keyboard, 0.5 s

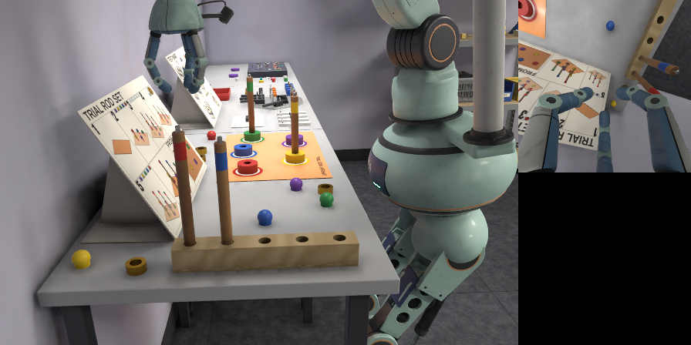R -144 136 826, 0 100 0, -20 0 -98, 39, tips 0 -28 146, 24 14 147, -24 14 146. Base. Camera 433, -1 35 94, 100 4 0

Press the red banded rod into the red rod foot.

> d4 r19 s100 e7
